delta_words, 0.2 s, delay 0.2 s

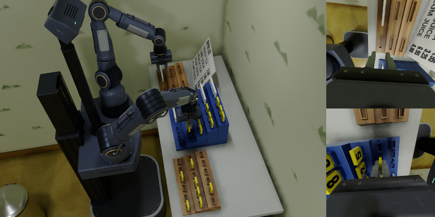R 25 1262 968, -1 100 0, -99 -1 -14, 7. L -100 1186 1306, 0 100 0, 99 0 13, 28. Base. Camera 1370, -6 75 65, 100 8 0

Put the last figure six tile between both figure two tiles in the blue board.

R down 13 tipaway 0 close 7 L right 0 B500500500
